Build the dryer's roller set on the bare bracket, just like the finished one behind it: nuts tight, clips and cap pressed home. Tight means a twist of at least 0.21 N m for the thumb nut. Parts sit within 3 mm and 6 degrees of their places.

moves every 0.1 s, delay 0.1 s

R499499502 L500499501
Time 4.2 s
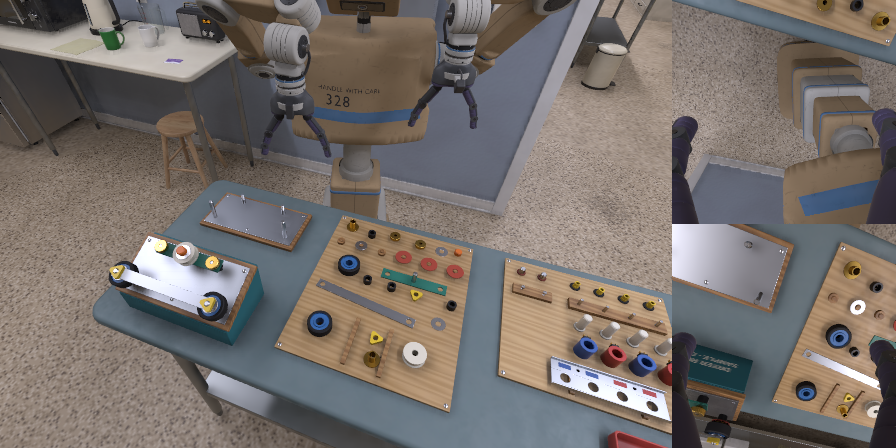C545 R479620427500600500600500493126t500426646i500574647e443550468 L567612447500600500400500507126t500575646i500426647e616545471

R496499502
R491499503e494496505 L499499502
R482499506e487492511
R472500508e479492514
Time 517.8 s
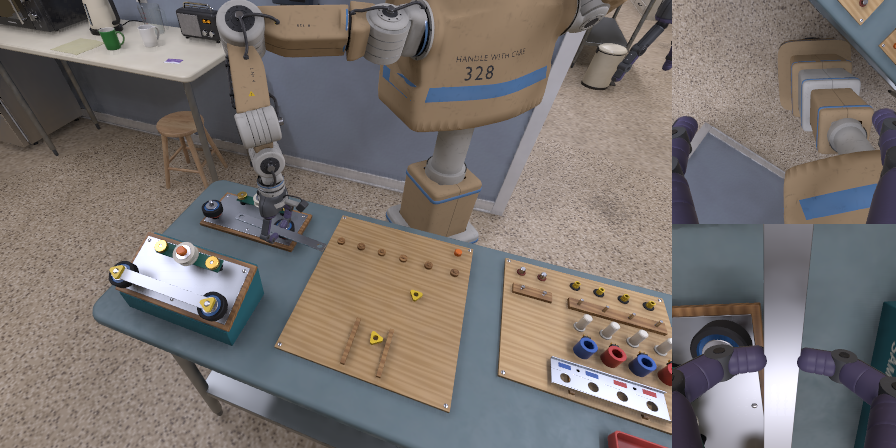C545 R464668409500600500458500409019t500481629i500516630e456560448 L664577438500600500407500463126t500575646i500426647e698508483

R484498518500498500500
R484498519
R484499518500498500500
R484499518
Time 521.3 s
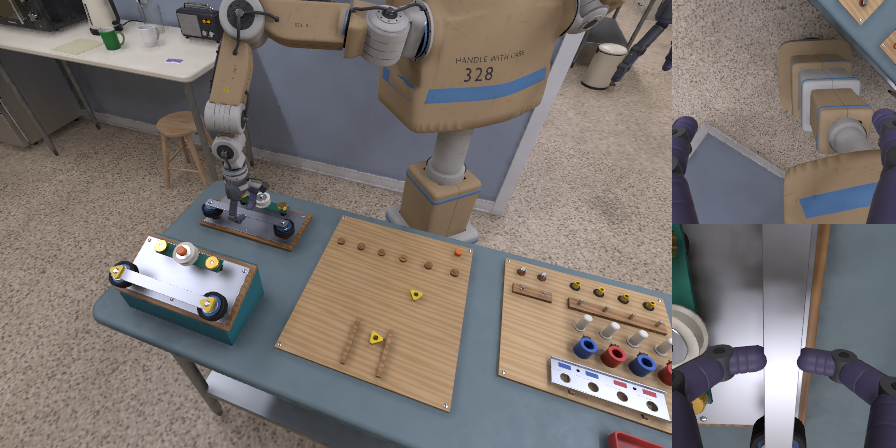C545 R440678432500600501464500407018t500481629i500516630e456560459 L664577438500600500407500463126t500575646i500426647e697509483

R500500501
R500500501
R500501501
R501501501
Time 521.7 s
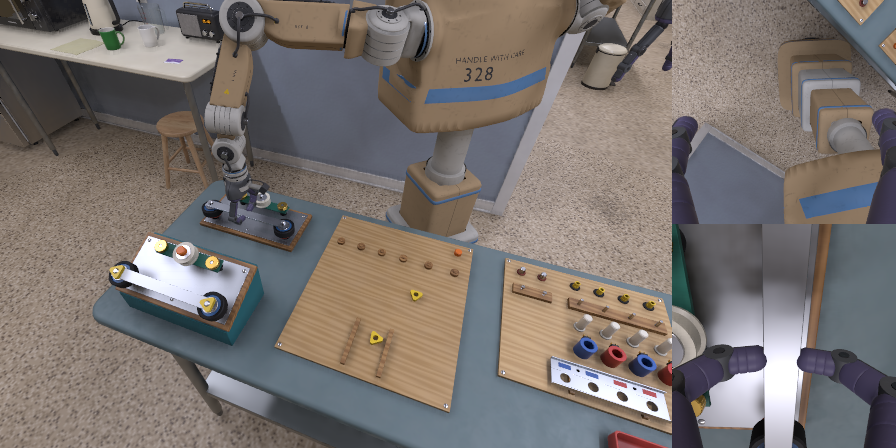C545 R440679432499600501464500407018t500481629i500516630e456561458 L664577438500600500407500463126t500575646i500426647e697509483

R501501501
R501501501t500508497i500489495
R501498501
hold
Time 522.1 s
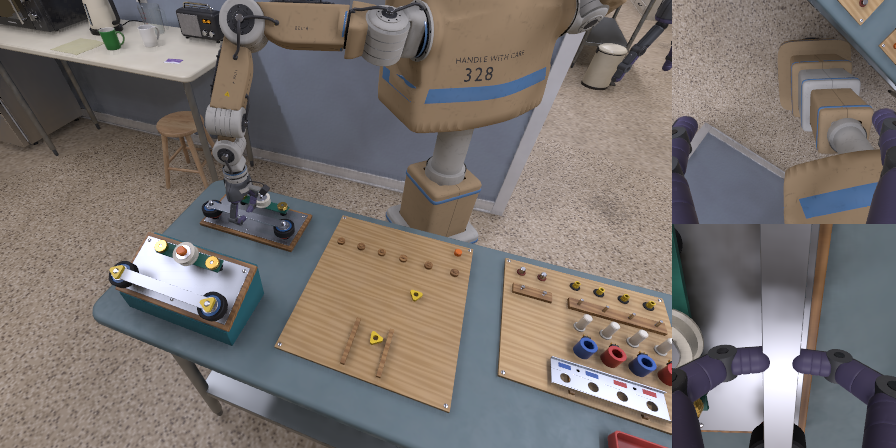C545 R440679432499600501464500407012t500483629i500512629e456562458 L664577438500600500407500463126t500575646i500426647e697509483

Rt500507497i500490496
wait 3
Rt500507497
Rt500503499i500496498
Rt500499500i500501500
Rt500497500i500502500
Rt500496500i500504500
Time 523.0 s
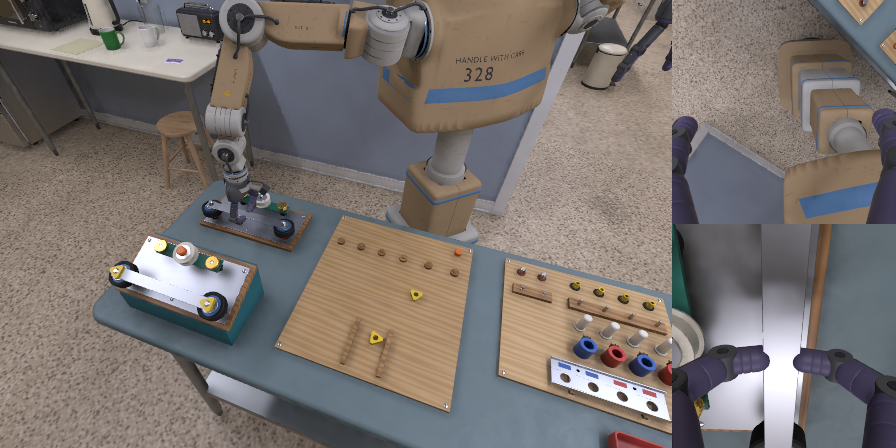C545 R440679432499600501464500407015t500482630i500514630e456561458 L664577438500600500407500463126t500575646i500426647e697509483

Rt500487501i500514500
Rt500490502i500514501
Rt500494501i500510501
Ri500503501
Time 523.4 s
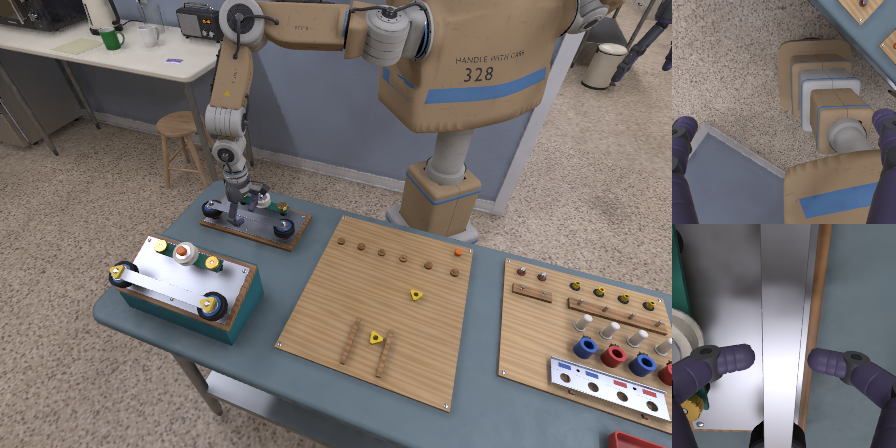C545 R440679432499600501464500407039t500471631i500526630e456562458 L664577438500600500407500463126t500575646i500426647e697509483

Rt500501499
Rt500501499
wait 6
R500495502
R500491502
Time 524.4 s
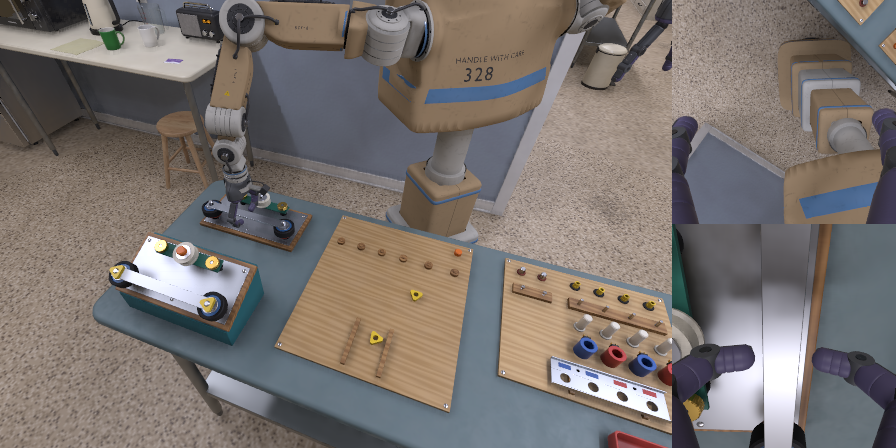C545 R440678432499600500464500407038t500472630i500527631e456561458 L664577438500600500407500463126t500575646i500426647e697509483

R501486501
R501482501
R501481501
R501481502
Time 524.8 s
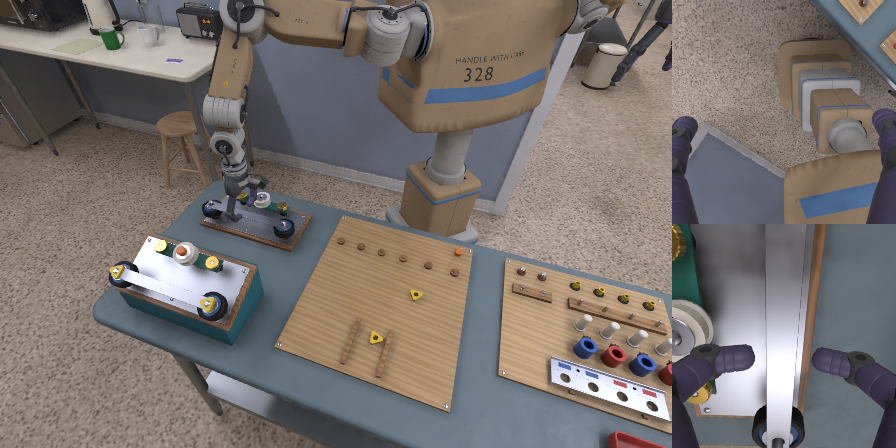C545 R440672432499600500464500407038t500472630i500527631e456557461 L664577438500600500407500463126t500575646i500426647e697509483

R501484502
R501487501
R500491501
hold
